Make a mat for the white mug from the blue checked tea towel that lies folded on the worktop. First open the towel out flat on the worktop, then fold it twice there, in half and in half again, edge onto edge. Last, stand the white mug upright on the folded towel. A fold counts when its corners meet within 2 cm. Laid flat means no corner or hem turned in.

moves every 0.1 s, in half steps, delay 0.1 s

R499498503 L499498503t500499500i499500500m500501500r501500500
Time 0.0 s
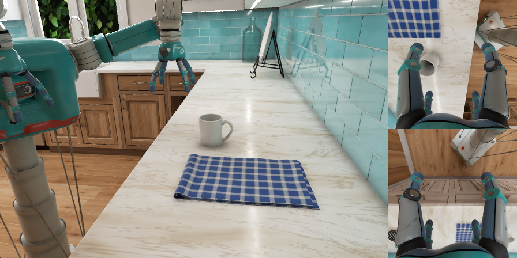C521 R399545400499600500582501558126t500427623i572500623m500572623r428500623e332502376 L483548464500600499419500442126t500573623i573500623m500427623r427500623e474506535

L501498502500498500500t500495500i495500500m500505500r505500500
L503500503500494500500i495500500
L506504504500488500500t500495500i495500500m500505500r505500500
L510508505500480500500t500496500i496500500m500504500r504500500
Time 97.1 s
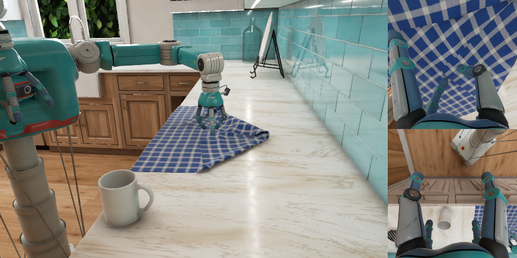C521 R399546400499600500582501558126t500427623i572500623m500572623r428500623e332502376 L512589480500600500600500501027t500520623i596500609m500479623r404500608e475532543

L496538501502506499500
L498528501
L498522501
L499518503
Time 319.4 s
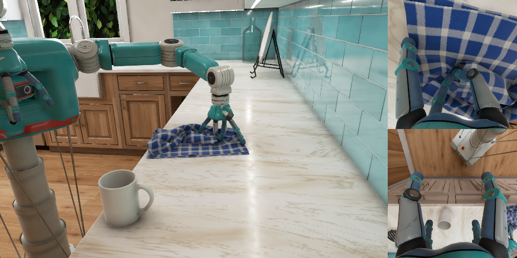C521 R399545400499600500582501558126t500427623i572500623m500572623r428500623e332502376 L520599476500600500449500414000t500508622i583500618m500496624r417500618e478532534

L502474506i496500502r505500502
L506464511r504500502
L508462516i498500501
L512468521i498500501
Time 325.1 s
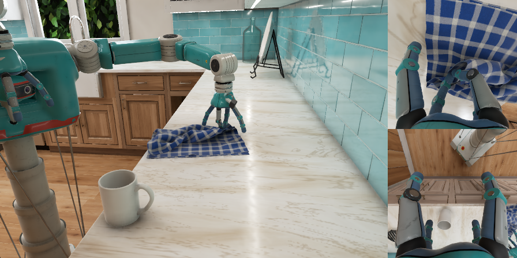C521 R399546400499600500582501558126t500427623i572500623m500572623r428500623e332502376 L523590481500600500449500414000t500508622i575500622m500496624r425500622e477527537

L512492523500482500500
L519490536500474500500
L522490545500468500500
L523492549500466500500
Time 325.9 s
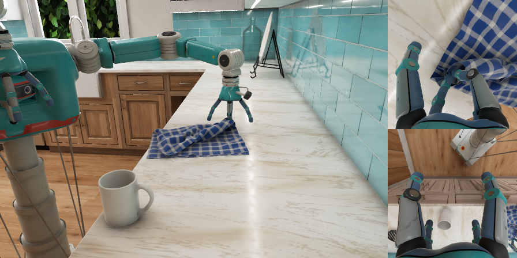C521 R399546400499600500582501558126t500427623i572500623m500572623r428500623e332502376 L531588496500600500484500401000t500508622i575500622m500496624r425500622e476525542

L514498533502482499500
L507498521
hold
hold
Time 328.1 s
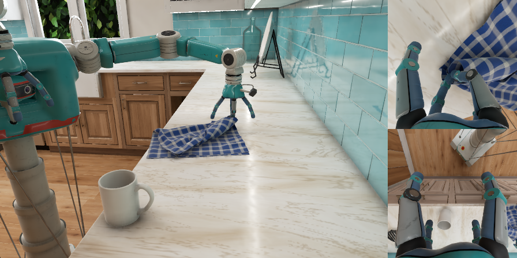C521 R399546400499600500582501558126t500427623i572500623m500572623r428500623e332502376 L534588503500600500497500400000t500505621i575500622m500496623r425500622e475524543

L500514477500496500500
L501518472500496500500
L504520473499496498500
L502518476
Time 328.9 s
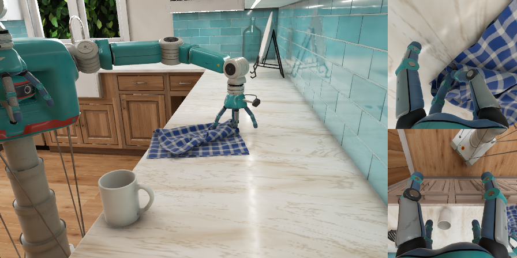C521 R399546400499600500582501558126t500427623i572500623m500572623r428500623e332502376 L535595494500600500501500400000t500505620i575500622m500496623r425500622e477530536

L499500498t500504499i512500494m500501495r488500494
Lt500514503i517500489m500485500r484500491
Lt500516504i514500490m500483501r485500490
Lt500514503i510500493m500483502r490500492
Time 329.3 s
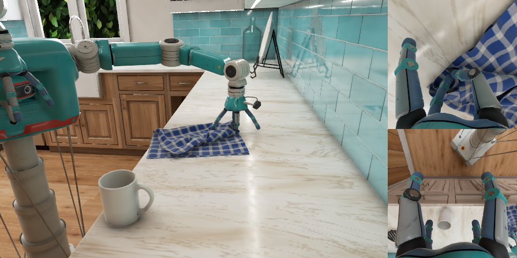C521 R399546400499600500582501558126t500427623i572500623m500572623r428500623e332502376 L535596492500600500501500400003t500510620i586500617m500493621r414500617e478531535

Lt500505501i506500495m500492501r496500496
Lr497500497
L499494503t500499500r497500497
L501476502r498500498
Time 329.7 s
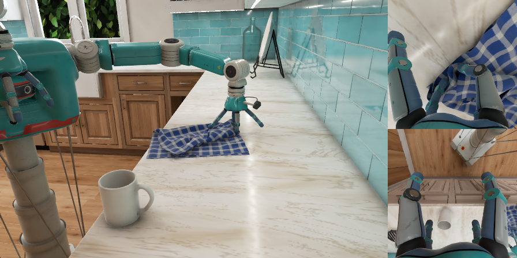C521 R399546400499600500582501558126t500427623i572500623m500572623r428500623e332502376 L535596492500600500500500400029t500522623i595500609m500479623r407500612e478531535

L502454499
L497442499500498500500
L490436497500496500500r496500496
L471430491500492500500
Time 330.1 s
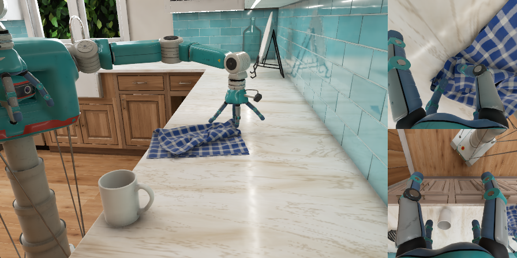C521 R399546400499600500582501558126t500427623i572500623m500572623r428500623e332502376 L536588492500600500501500400029t500521623i596500608m500479623r409500613e478528535

L456426488500490500500
L454436490500490500500
L466454493500492500500
L482476496
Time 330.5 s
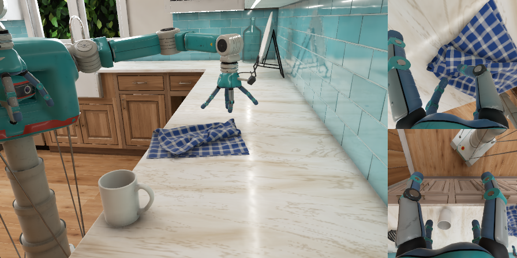C521 R399545400499600500582501558126t500427623i572500623m500572623r428500623e332502376 L528574490501600500508500400029t500521623i596500608m500479623r408500612e476520540

hold
L498496501
hold
L498498501t500502500m500498500
L492498494500506500500
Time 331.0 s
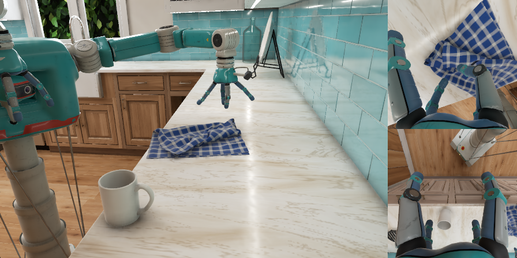C521 R399546400499600500582501558126t500427623i572500623m500572623r428500623e332502376 L525571489501600500509500400029t500521623i596500608m500479623r408500612e475519541

L482500485500514500500t500501500
L471502476498522501500
L462502469498528501500
L459502466500532500500
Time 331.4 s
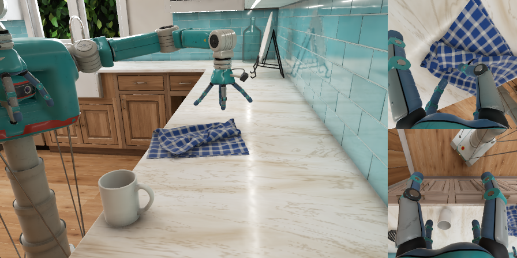C521 R399546400499600500582501558126t500427623i572500623m500572623r428500623e332502376 L522572486500600500499500400032t500523623i596500608m500477623r408500612e475519541

L457502462500534500500
L457502462500534500500
L456502464500534500500
L456504464501534502500
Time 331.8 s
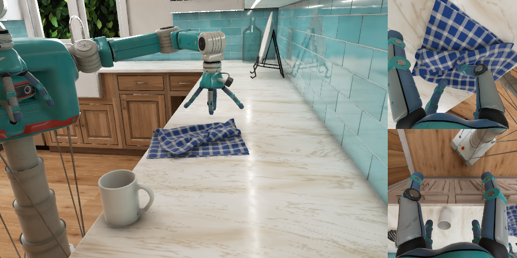C521 R399546400499600500582501558126t500427623i572500623m500572623r428500623e332502376 L513573477501600500474500403032t500523623i596500608m500477623r408500612e476520540

L458504464501534502500
L458506464498534501500
L457508466498532501500
L457512468500532500500e506504479
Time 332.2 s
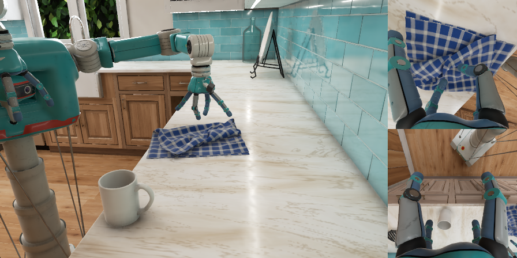C521 R399546400499600500582501558126t500427623i572500623m500572623r428500623e332502376 L503574469500600500450500414032t500523623i596500608m500477623r408500612e477522537

L458514470500534500500
L458518470500534500500
L458520470500532500500
L461522471498532501500
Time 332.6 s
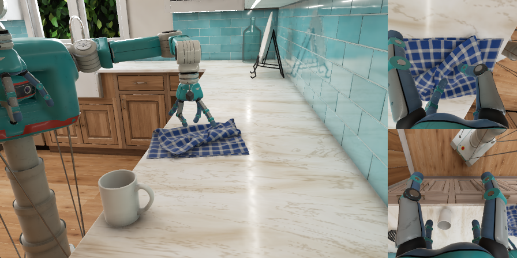C521 R399546400499600500582501558126t500427623i572500623m500572623r428500623e332502376 L494578462500600500429500429032t500523623i596500608m500477623r408500612e478524532

L461524471498534501500
L459526474500534500500
L461526478500530500500
L469520483500524500500
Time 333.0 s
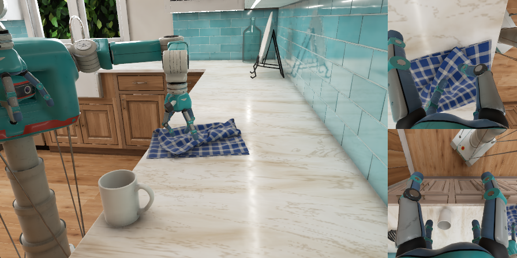C521 R399546400499600500582501558126t500427623i572500623m500572623r428500623e332502376 L485584455500600500414500449032t500523623i596500608m500477623r408500612e479528527

L479512488500518500500
L489506493
hold
hold
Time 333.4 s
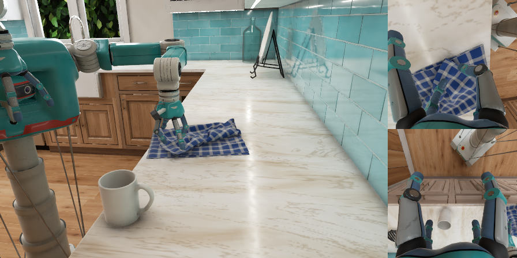C521 R399546400499600500582501558126t500427623i572500623m500572623r428500623e332502376 L480588452500600500408500462032t500523623i596500608m500477623r408500612e479530524

L499496503
Lt500501500m500499500
L497498499502498495500
L497502497506496487500
L494504494512494479500
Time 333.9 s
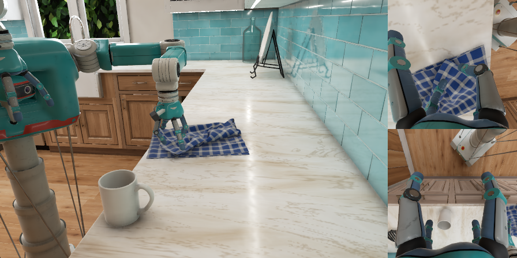C521 R399546400499600500582501558126t500427623i572500623m500572623r428500623e332502376 L480588452503600501408503461034t500523623i596500608m500476623r408500612e479531524

L491504492516492473500
L489506491516490471500
L490506489516490471500
L490508491515492470500
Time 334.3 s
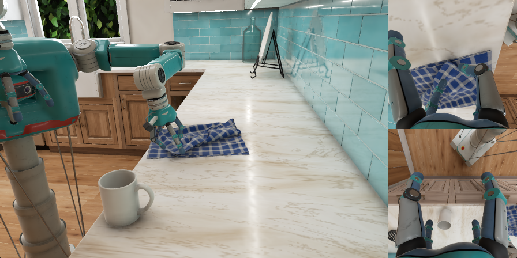C521 R399546400499600500582501558126t500427623i572500623m500572623r428500623e332502376 L479590450522597514414526456034t500523623i596500608m500476623r408500612e480532515

L493508492513492470500e495500447
L496510493511492475500e495488453
L499512498508494480500e495492466
L506516504504498488500e497496484
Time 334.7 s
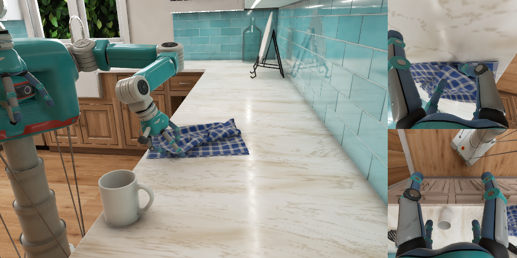C521 R399545400499600500582501558126t500427623i572500623m500572623r428500623e332502376 L478593448540589524424546455034t500523623i596500608m500476623r408500612e479532504

L511516509e500496500
L515510512e502492506
L517502511e503498514
L511496507e501498510
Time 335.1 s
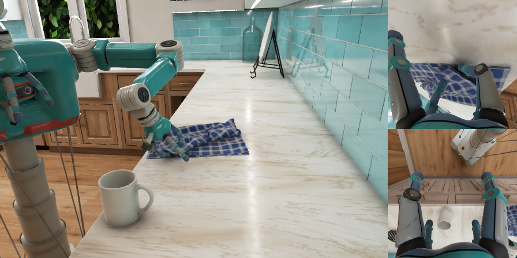C521 R399546400499600500582501558126t500427623i572500623m500572623r428500623e332503376 L481596450543587526426550455034t500523623i596500608m500476623r408500612e478531503

hold
hold
L498496501t500495500m500504500
Lm500505500
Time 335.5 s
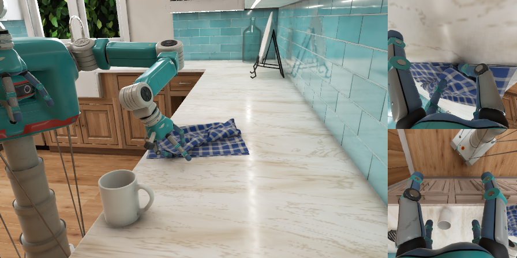C521 R399546400499600500582501558126t500427623i572500623m500572623r428500623e332502376 L482596450543587526426550455034t500523623i596500608m500476623r408500612e479531504

Lt500494500m500505500
Lt500494500m500505500
Lt500495500m500505500
Lt500495500m500505500
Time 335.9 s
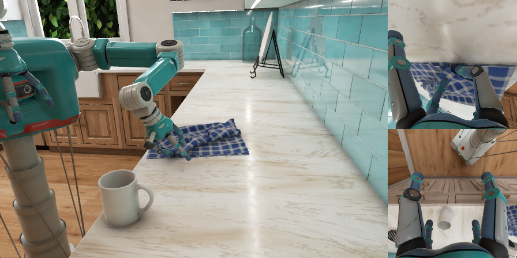C521 R399546400499600500582501558126t500427623i572500623m500572623r428500623e332502376 L482595450543587525426550455021t500516623i596500608m500482623r408500612e479531504

Lt500494500m500505500
Lt500495500m500505500
Lt500494500m500506500
Lt500494500m500506500
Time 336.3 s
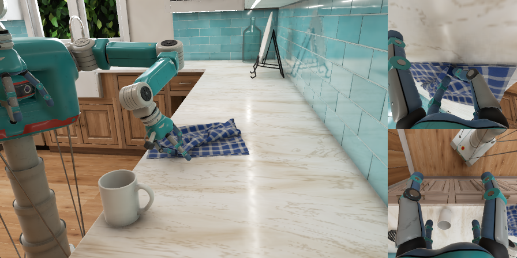C521 R399546400499600500582501558126t500427623i572500623m500572623r428500623e332502376 L482595450543587525426550455009t500509624i596500608m500487624r408500612e479531504

Lt500494500m500506500
Lt500494499m500506499
Lt500494499m500507500
Lt500494499m500509501
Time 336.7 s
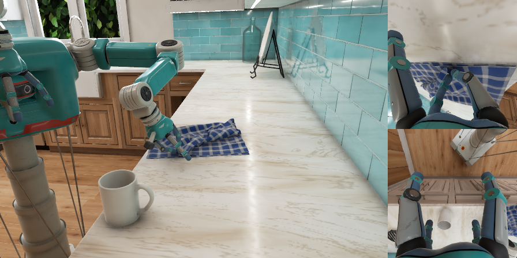C521 R399546400499600500582501558126t500427623i572500623m500572623r428500623e332502376 L482595450543587525426550455000t500505625i596500608m500491625r408500612e479531504

Lt500496498
Lt500486492i498500502m500520487r497500497
Lt500480486i496500503m500532475r499500500
Lt500475481i495500504m500538465r502500502
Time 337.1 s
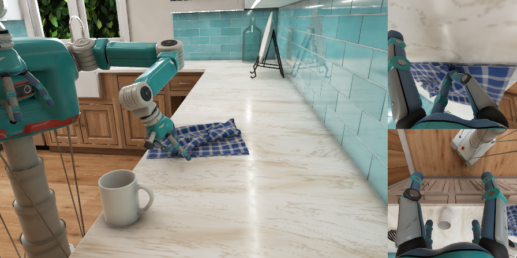C521 R399546400499600500582501558126t500427623i572500623m500572623r428500623e332502376 L482595450543587525426550455000t500501623i595500609m500494627r408500612e479531504

Li495500504r504500503
Li495500504m500539466r505500504
Li495500504r505500504
Li494500504r504500503
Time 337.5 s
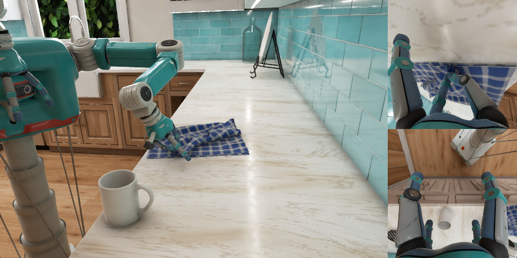C521 R399546400499600500582501558126t500427623i572500623m500572623r428500623e332502376 L482595450543587525426550455000t500497622i589500614m500493627r412500615e479531504

Li494500504
L499496503i494500503
L494488502498502507500i494500503
L490480501496506514500i494500503
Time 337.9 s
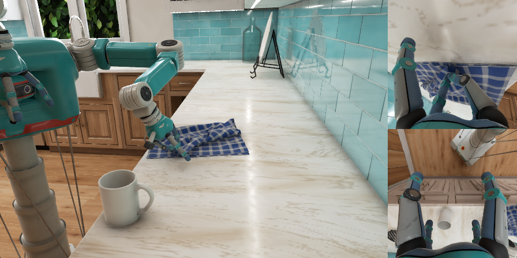C521 R399546400499600500582501558126t500427623i572500623m500572623r428500623e332502376 L482595450542587525425549455000t500497622i582500618m500493627r415500617e479531504

L486478503494512521500i495500502
L480480505492516526500i496500502
L476484504492518526500t500503502m500505497
L478488503491518524500t500506501i508500496m500505496r495500496
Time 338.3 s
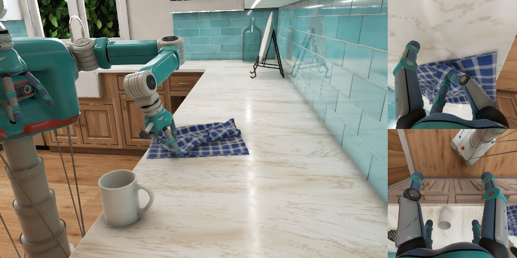C521 R399546400499600500582501558126t500427623i572500623m500572623r428500623e332502376 L478591450529594517414534461000t500497622i577500621m500492627r415500618e479528510

L482492504494516519500t500505501i513500493r493500494
L487494505496512514500i515500491m500506496r492500493
Lt500496498i506500496m500514492r494500496
L498496501499500503500t500498499i499500501m500509495r497500498
